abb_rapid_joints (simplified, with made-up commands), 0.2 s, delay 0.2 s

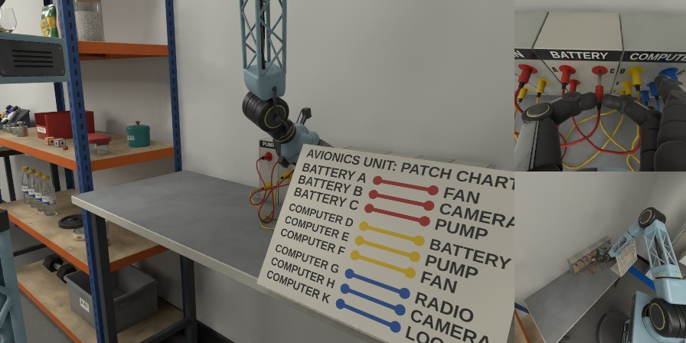R joints 73 66 24 111 -22 -34 68, 604 -521 152, 71 -30 -64, -41 -91 -4, 5, tips 0 -16 159, 30 94 176, 0 12 162, -30 93 177. Torso joints 792. Base. Camera -469 -713 412, 92 31 -24, 32 -95 -1
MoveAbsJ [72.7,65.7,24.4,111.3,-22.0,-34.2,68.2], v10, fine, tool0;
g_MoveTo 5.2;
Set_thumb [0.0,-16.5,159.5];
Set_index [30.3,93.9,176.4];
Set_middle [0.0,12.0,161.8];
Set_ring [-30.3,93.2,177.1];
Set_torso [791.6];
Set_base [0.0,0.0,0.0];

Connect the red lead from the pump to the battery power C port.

MoveAbsJ [72.2,65.8,24.6,110.2,-21.7,-33.4,68.3], v30, fine, tool0;
g_MoveTo 0.0;
Set_thumb [0.0,-4.4,152.2];
Set_index [30.3,93.9,176.5];
Set_middle [0.0,-6.8,150.5];
Set_ring [-30.3,92.9,177.4];
